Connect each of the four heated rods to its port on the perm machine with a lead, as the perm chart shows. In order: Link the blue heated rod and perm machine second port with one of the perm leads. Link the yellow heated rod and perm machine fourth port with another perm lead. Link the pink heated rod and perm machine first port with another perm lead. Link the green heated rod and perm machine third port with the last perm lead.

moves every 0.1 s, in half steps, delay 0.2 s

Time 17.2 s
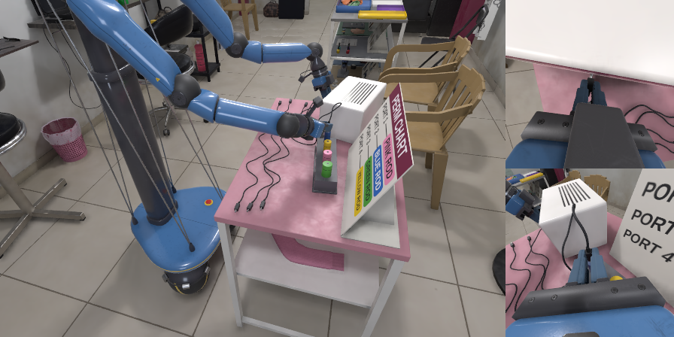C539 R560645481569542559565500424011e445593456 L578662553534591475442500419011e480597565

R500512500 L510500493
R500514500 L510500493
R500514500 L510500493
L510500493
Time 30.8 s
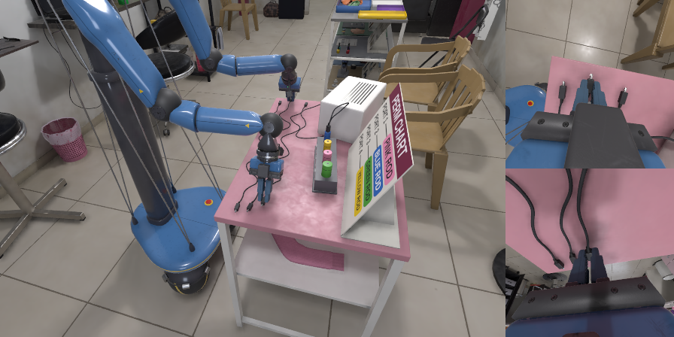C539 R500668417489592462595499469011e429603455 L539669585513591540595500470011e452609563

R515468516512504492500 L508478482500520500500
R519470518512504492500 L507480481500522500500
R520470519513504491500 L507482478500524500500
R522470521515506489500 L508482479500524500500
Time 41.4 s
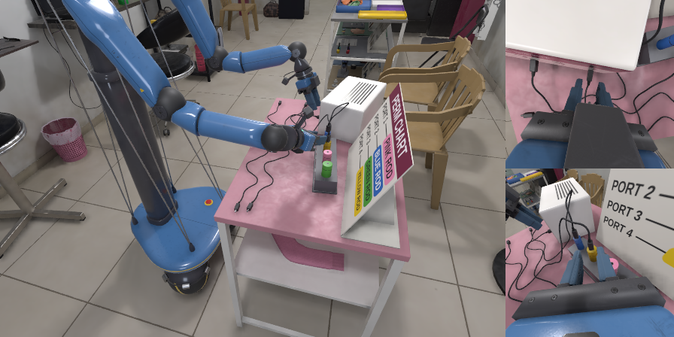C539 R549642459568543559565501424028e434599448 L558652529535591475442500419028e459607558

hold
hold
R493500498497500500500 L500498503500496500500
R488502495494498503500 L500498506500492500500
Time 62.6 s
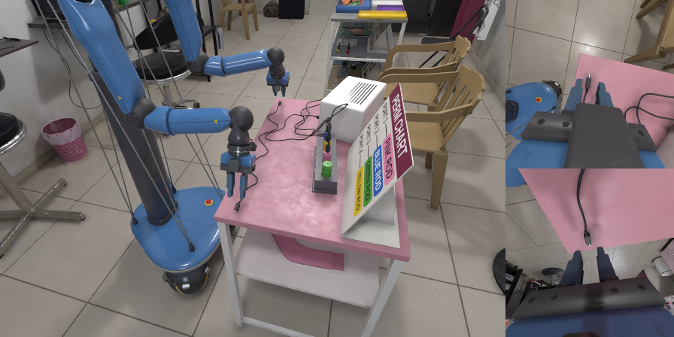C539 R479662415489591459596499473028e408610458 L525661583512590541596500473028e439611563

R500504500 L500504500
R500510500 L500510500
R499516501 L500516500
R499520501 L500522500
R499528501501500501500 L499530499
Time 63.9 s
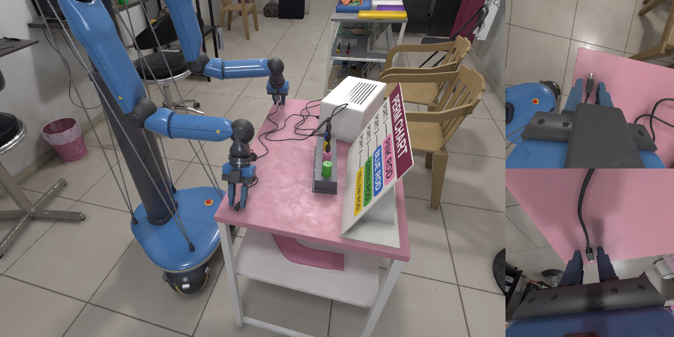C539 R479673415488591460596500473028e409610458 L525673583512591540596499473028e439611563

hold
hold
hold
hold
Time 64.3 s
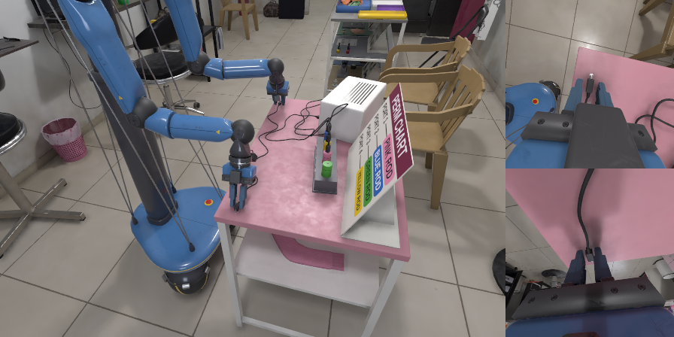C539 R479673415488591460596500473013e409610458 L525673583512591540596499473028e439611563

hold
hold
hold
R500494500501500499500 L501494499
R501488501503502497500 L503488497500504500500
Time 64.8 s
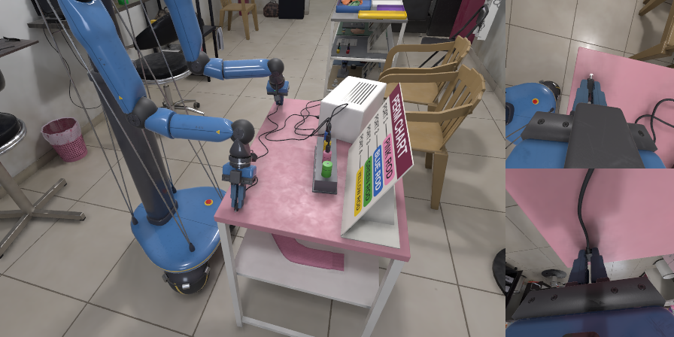C539 R479673415488591460596500473011e409610458 L525673583512591540596499473011e439611563

R504480502503502497500 L504482496500508500500
R508474503504502496500 L506478495500510500500
R512468505507502496500 L509472492500514500500
R514462504507502496500 L512470489500516500500
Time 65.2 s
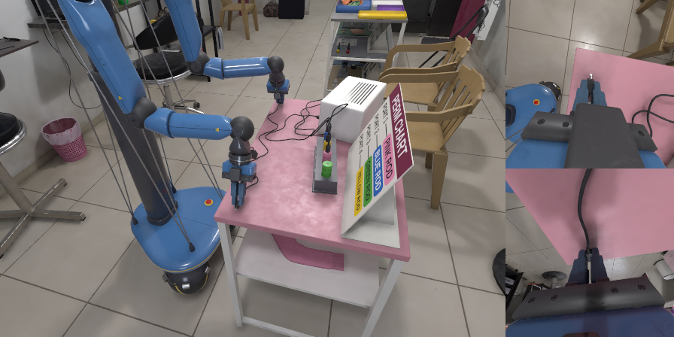C539 R480669415490592462596499472011e408610458 L526670583514591540595499469011e438611563

R520462504509504495500 L513472488500518500500
R522466507512504492500 L515476487500520500500
R524468508515504492500 L516482485500522500500
R524470508515506492500 L518484487500522500500
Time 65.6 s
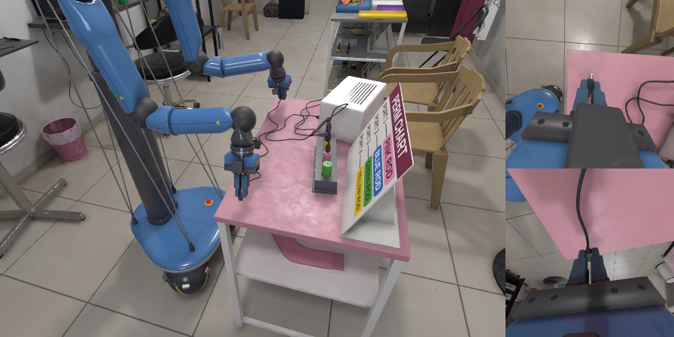C539 R483662416492594467595497470011e410610457 L529664580518591538591499458011e438612563

R526472508515506489500 L516484485500524500500
R528472510516506488500 L518484484500524500500
R531470510519506488500 L518484484500526500500
R531472510521506487500 L518486484500528500500
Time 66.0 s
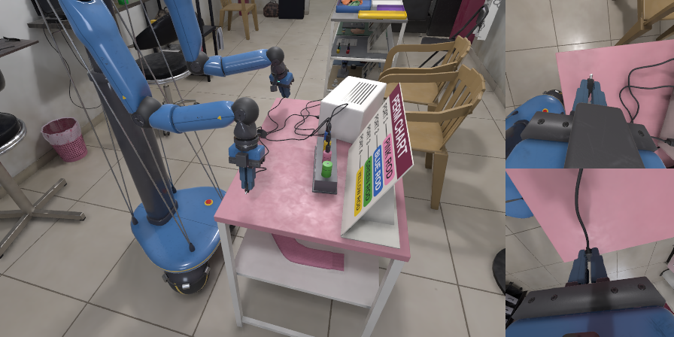C539 R489655418499598479593494465011e414609455 L533660577525591534581499441011e438612563

R531476510521506487500 L518488484500526500500
R533476510521508487500 L518488484500526500500
R535476512522508486500 L517490482500528500500
R536476513522508486500 L518490481500530500500
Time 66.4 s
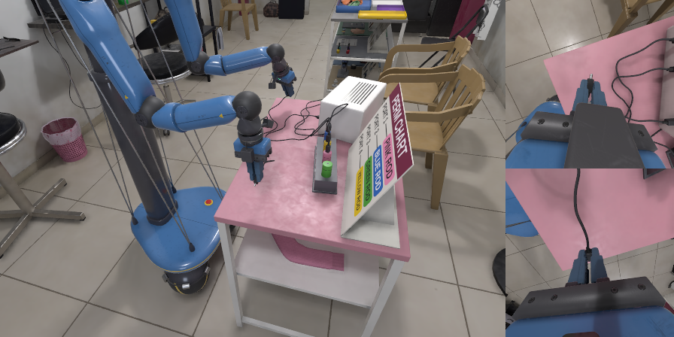C539 R496649421508600495591491459011e418607452 L537657573532591528567500426011e439611563

R535478512522508486500 L519490483500530500500
R535480512523508484500 L519492483499530499500
R536482510523508484500 L519494480499530499500
R538484512523508484500 L518496481500530500500
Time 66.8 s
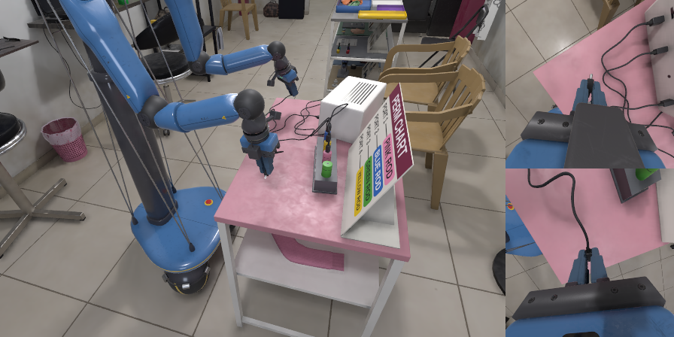C539 R504644424519598511587489452011e422605449 L541655569537591520548500412011e440611563

R539486511523508484500 L518498481500530500500
R539490511523508484500 L517498480500530500500
R539490511525508483500 L518500478500532500500
R538492512523508484500 L519500480500532500500
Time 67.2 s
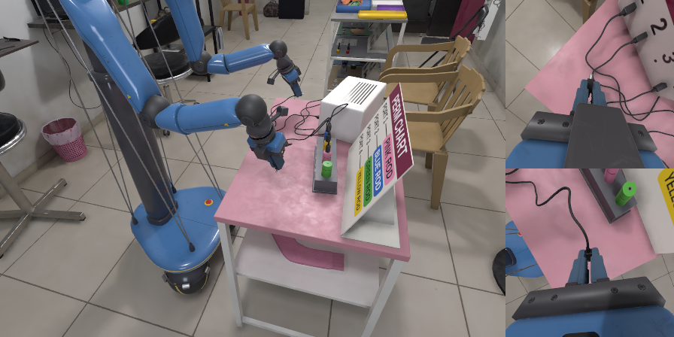C539 R513641426531591527582488444011e424604446 L545654565541591511526499403011e442611563

R539496511523508484500 L519502480500530500500
R543496509523508484500 L518504478500530500500
R545494508521508484500 L518506478500530500500
R545494508519508485500 L518506478500528500500
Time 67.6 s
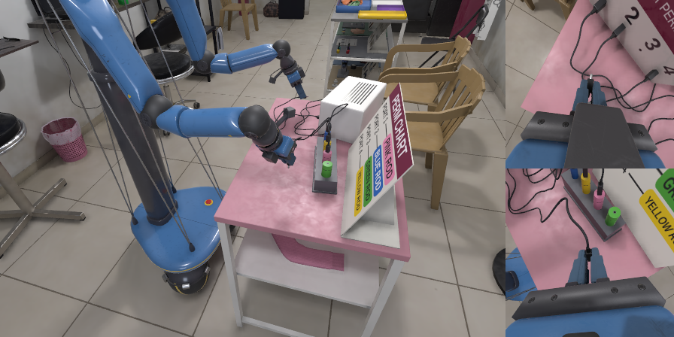C539 R522640429543580541577490437011e426602443 L550655560542591501502500400011e445611563

R545494508521508487500 L518508475500528500500
R546494507521508487500 L518508475499528499500
R546496507519506485500 L520508477500528500500
R545496508518506487500 L521508478500526500500
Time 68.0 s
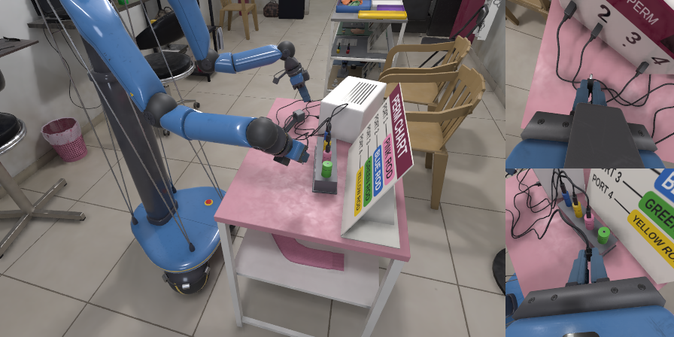C539 R532639430554568550572493431011e430600441 L554657555541591491480500402011e449610563

R542494508516506488500 L522508477500524500500
R539496508515506489500 L522510477500524500500
R534496507513506491500 L524508476500522500500
R529496509513504491500 L524508476500520500500
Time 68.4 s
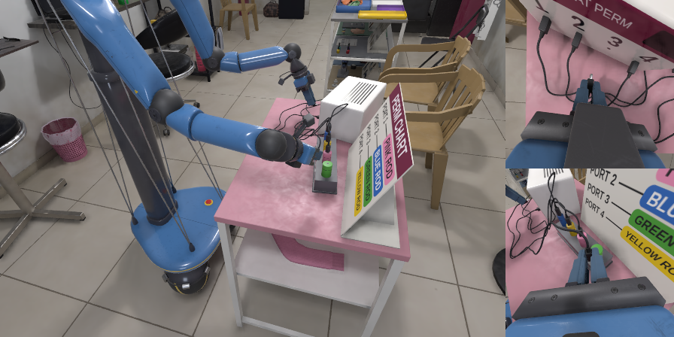C539 R542638432562555556569496427011e436596438 L559659550539591483461500408011e455608562

R525504510512504492500 L522508477500518500500
R519512510509504495500 L522506480499514499500
R514520506507502496500 L521504484500512500500
R510522505504502496500 L516502488500510500500
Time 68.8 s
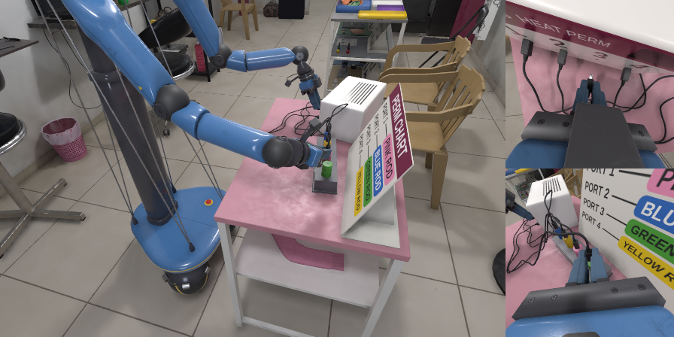C539 R549638434567546558566499425011e440592436 L564661544536591478447500415011e462606562

R505516503503502497500 L513500491
R501508501 L506500495500502500500
hold
hold
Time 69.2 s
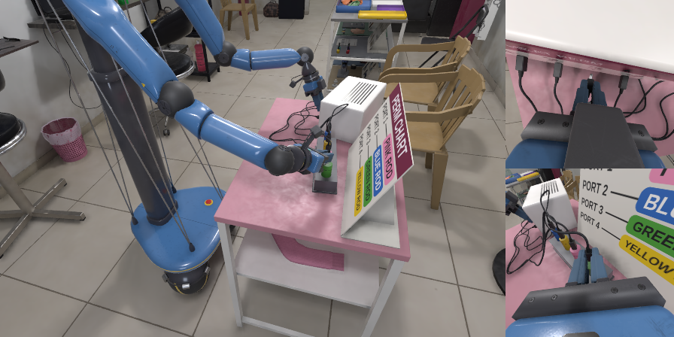C539 R551642435569542559565500424011e444589435 L568662542535591476442500418011e467603561

hold
L500500500
hold
L500500500
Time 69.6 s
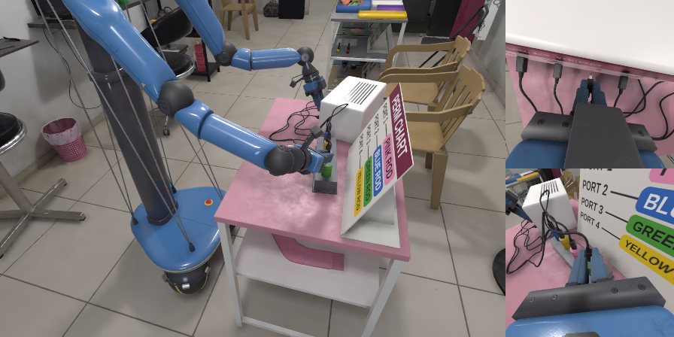C539 R551643435569542559565500424011e444589435 L568662542534591475442500418011e468603561

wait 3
R500500500
R500504503 L501500499
R500508503 L503500497
R500506503 L503498497
R500504500 L503498497
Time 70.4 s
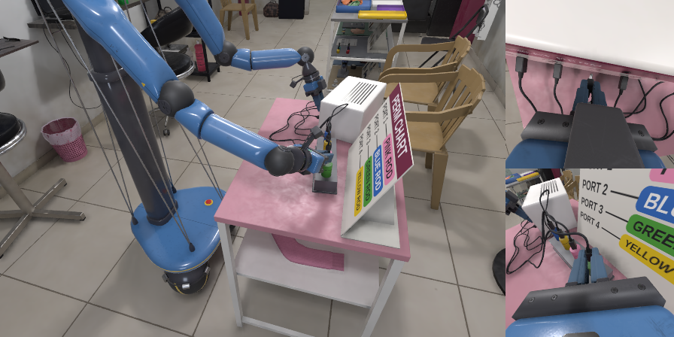C539 R551643435569542559565500424011e444589435 L568662541534591475442500418011e468603561

R500504500 L503500497
R500504500 L503500497
R499506501 L504498496
R499508501 L504498496
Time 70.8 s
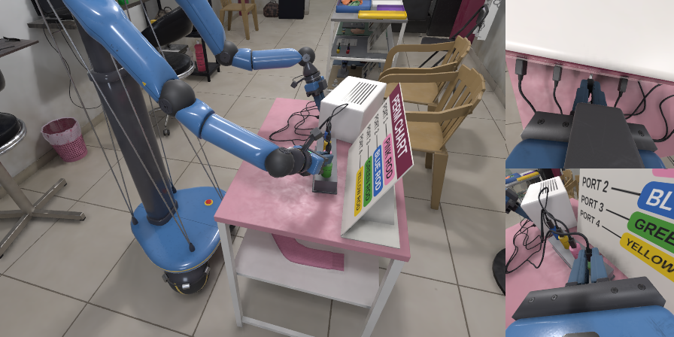C539 R551644436569542559565500424011e445588435 L569662541534591476442500418011e469603561

R500508500 L507500496
R500510500 L509500495
R500514500 L512500495
R499516501 L513500494
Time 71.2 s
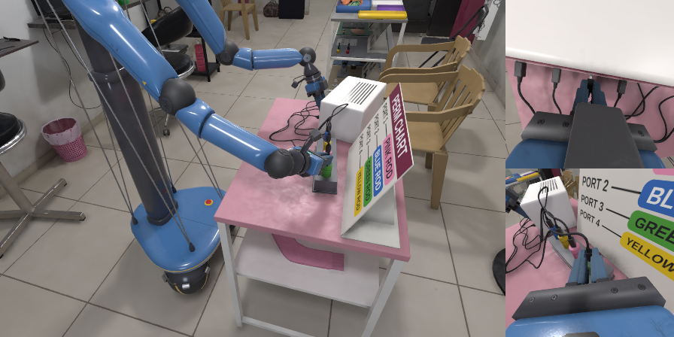C539 R551645436569542559565500424011e446587434 L569662540534591475442500418011e470602560

R499518501 L515500492
R501520501498500504500 L516500491499500496500
R501524501 L518500490
R501522501 L518500490
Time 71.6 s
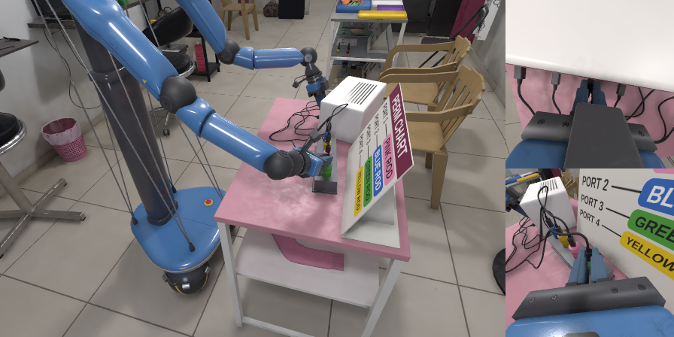C539 R551646436570541559565499424011e447586433 L570662540533591476442500419011e472601560

R499524501 L518500490
R500528503497500505500 L519500488497500497500
hold
L519500488
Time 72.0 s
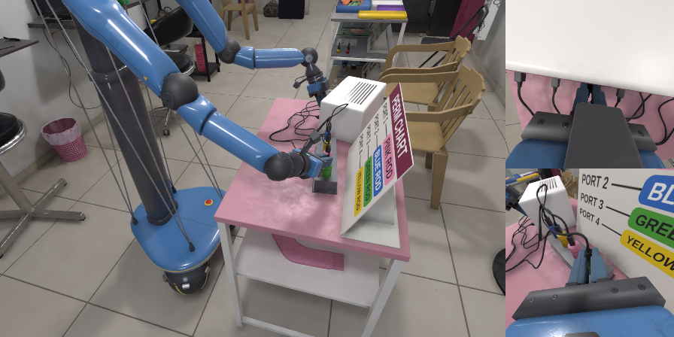C539 R551647436570541559565499424011e449584432 L571662539534591476442500419011e473601560

hold
hold
R501524501 L516500491
R500518503500500506500 L513500494
R500512503 L507500496499500499500
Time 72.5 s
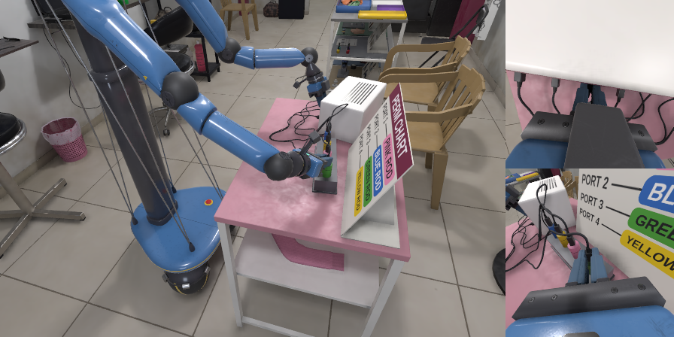C539 R551647436570541559565499424011e449583432 L571662539534591476442500419011e473600560

R500508500 L503500500
R500502500 L499500501
R500498500499500501500 L497500503
R500498500500500500500 L496500504
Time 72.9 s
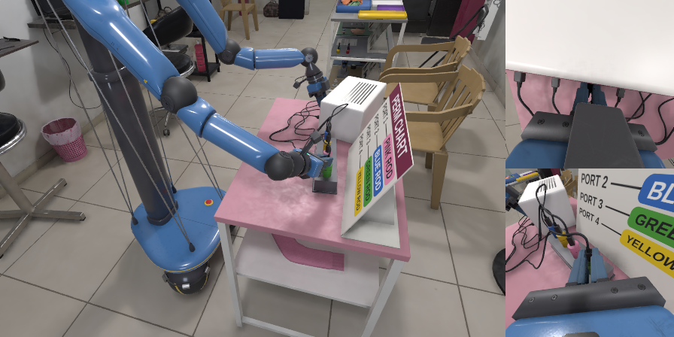C539 R551647435569542559565500424011e447586433 L571662539534591475442500419011e472601560

hold
R497498500
hold
hold
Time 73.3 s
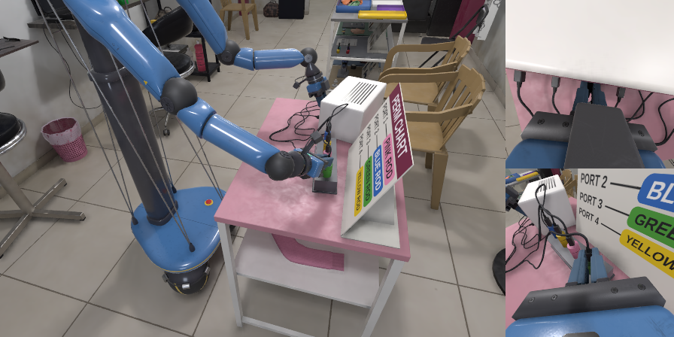C539 R551647435569542559565500424011e447587434 L571662539535590475441500419011e471602560

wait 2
R497496503
hold
R498498504
hold
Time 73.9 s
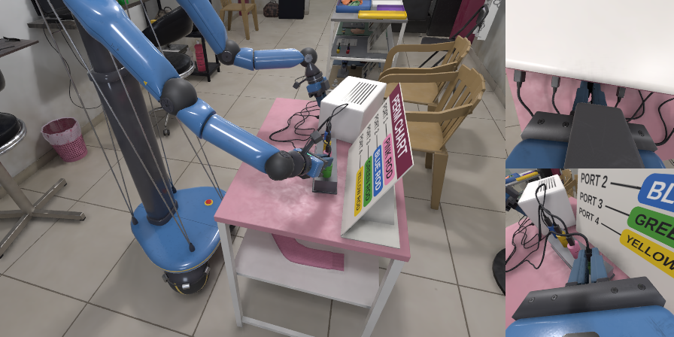C539 R551647435569542559565500424011e446587434 L571662539535590474441500419011e471602560

hold
R499496501
R499494501
R499494501
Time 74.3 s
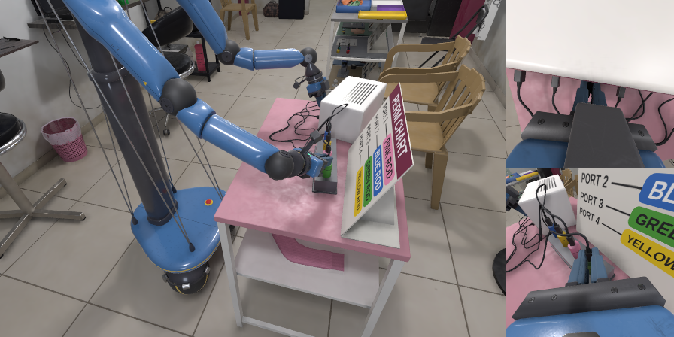C539 R551647436569542559565500424011e446587434 L571662539535590474441500419011e471602560

R499494501
hold
hold
hold
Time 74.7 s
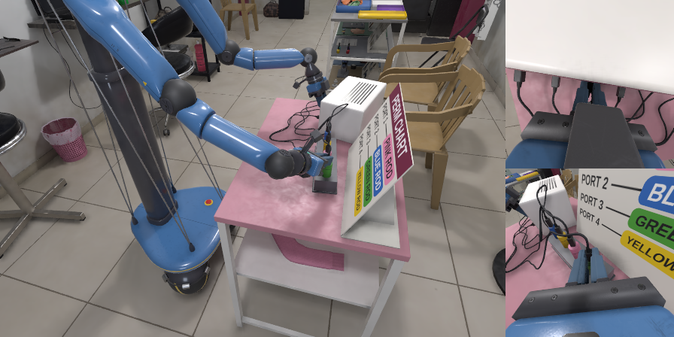C539 R551646436569542559565500424011e445588435 L571662539535590474441500419011e471602560

R499500501 L497498503
R499504501500500500517 L499498501501498501517
hold
hold
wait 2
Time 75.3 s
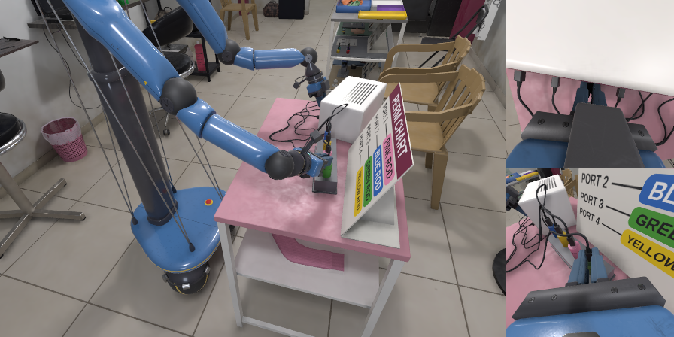C539 R551646436569542559565500424017e446587434 L571662539535590475442500419011e471601560

hold
R497500500
R493498495 L499494501
R489492491 L496488504
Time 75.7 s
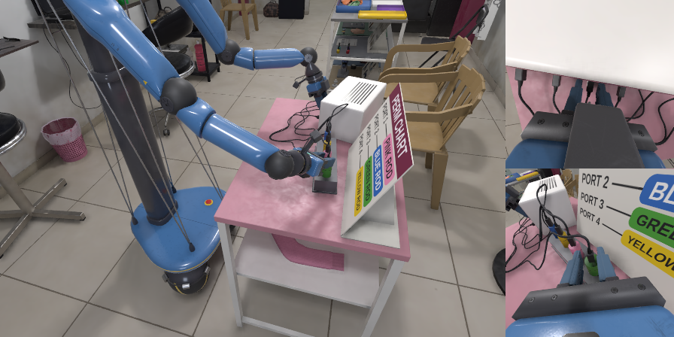C539 R551646436569542559565500424028e446587434 L571662539535590475442500418028e471602560

R484486485 L490478507
R476484479 L488470508
R466478474 L487462509
R462476470 L485456513
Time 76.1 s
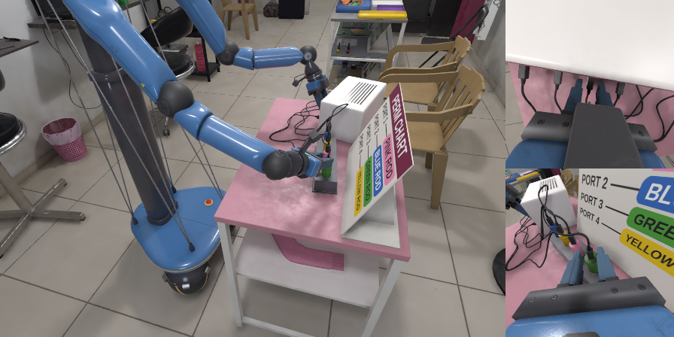C539 R549645434569542559565500424028e443590434 L570659540534591475442500418028e470602560

R459476470 L486456523
R456476469500500500514 L490456536500500500514
R452474471 L492452548
R449472470500498500533 L490448555501500501533
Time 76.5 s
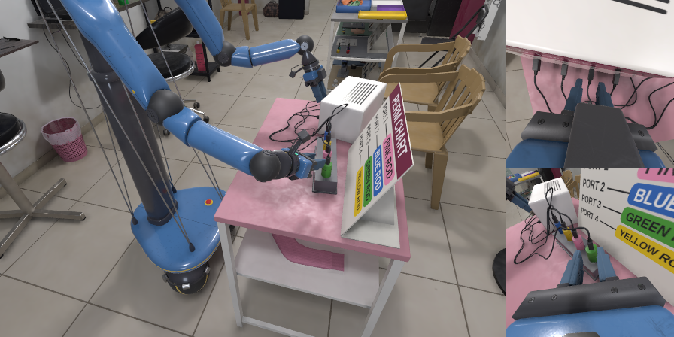C539 R540640427569542559565500424028e435596435 L567650544535590475442500418028e467604562

R448474469 L487448560
R449474468501500499528 L487452563500502500531
R451476469 L487460563
R453476472500500500519 L488466562500500500519
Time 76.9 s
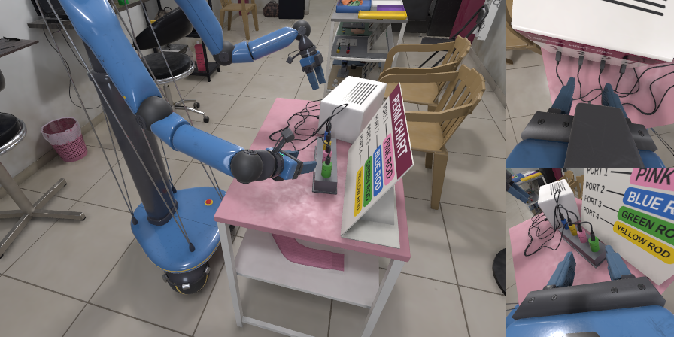C539 R529634420569543559565500424061e426600435 L564639556535591476442500418060e466604565

R459476472 L488474559
R463480477 L489482556
R468484480 L492488548
R475486485 L494492538
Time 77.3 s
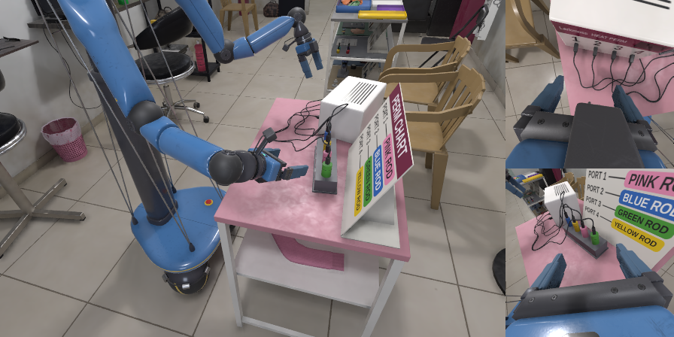C539 R519629413569542558564500424094e420602434 L561631569535590475442500419094e467604570

R484490488 L494496529
R489494494 L496496520
R495496497
hold
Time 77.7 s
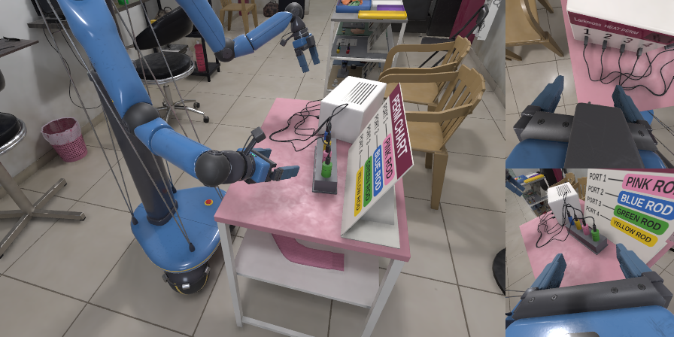C539 R513626410569542558565500424094e418603434 L560629578535591475442500419094e467603573

L500500500
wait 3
R499500499
R500500497
R501500499
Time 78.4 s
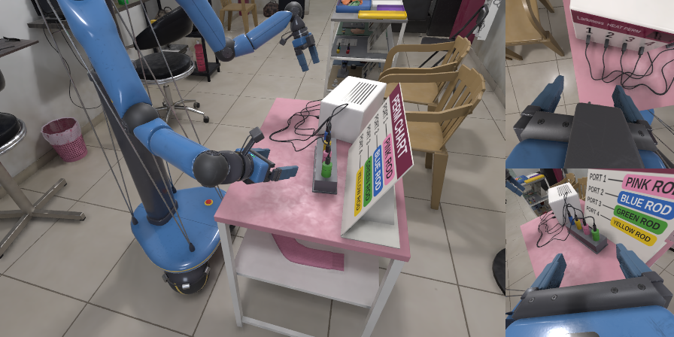C539 R512626409569542559565500424094e417603434 L560629579534591475442500419094e467603574

hold
hold
hold
hold
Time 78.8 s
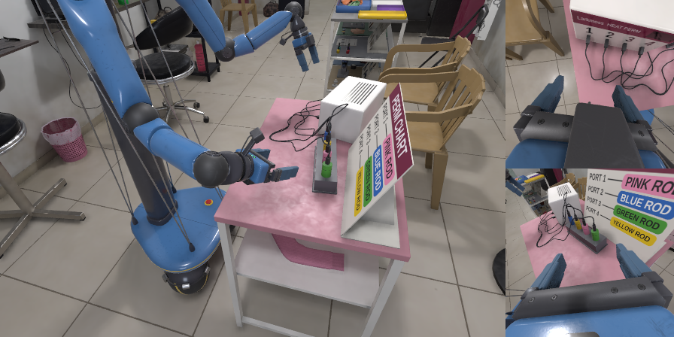C539 R512626409569542559565500424094e418603433 L560629579534591475442500419094e467603574

hold
hold
hold
hold
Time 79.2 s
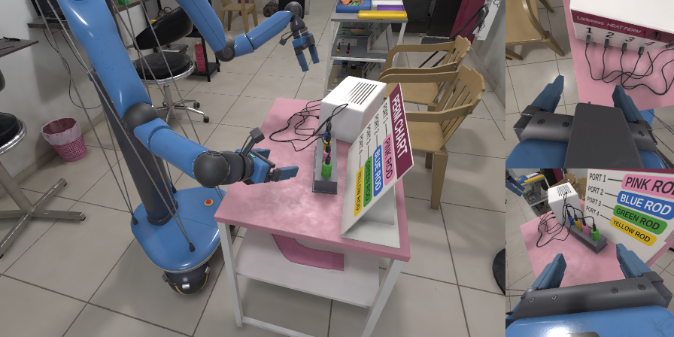C539 R512626409569542559565500424094e418603433 L559629579534591475442500419094e467603574

hold
hold
hold
hold
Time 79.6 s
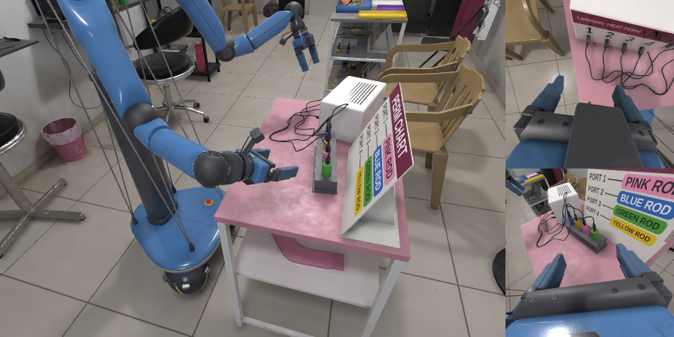C539 R512626409569542559565500424094e418603433 L559629579534591475442500419094e467603574

done
